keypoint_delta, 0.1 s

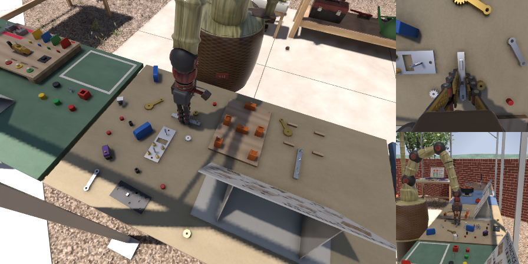R -28 638 491, 0 100 -1, 38 1 93, 15. Base. Camera 1501, 3 83 55, 100 -4 0

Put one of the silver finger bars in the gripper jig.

R501475499502500508496500493 B500500500
